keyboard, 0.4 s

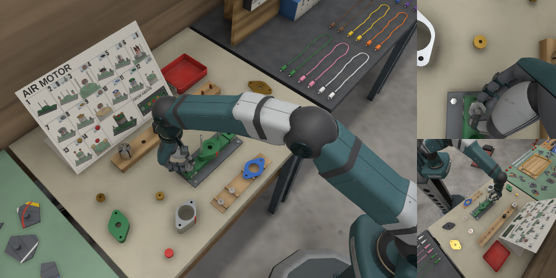R -64 899 542, 60 80 8, -79 60 -10, 22, tips 17 29 124, 22 66 125, 4 68 126. Base. Camera 964, 0 82 58, 100 0 0

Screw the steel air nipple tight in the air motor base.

> d2 f1 w4 e47 x16 thumb 1 4 -2 index 0 -1 -1 middle 0 -1 0
